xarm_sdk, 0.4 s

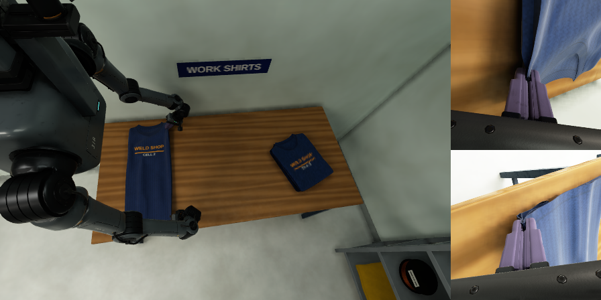R 210 -232 40, -59 1 -81, -81 0 59, 4. L 210 387 39, -59 0 -81, -81 0 59, 5. Base. Camera 383 -415 1271, 14 43 -89, 99 -15 8
right.set_servo_cartesian([210.2, -232.2, 39.8, 143.8, 0.2, -90.4])
right.set_gripper_position(33)
left.set_servo_cartesian([210.3, 386.8, 38.6, 143.6, 0.0, -90.2])
left.set_gripper_position(45)
base.move(0.0, 0.0, 0.0)

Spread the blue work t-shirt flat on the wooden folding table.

right.set_servo_cartesian([225.7, -232.4, 28.5, 140.6, -0.1, -90.2])
right.set_gripper_position(0)
left.set_servo_cartesian([225.7, 387.4, 27.4, 140.1, 0.1, -90.1])
left.set_gripper_position(0)
base.move(0.1, 0.0, 0.0)
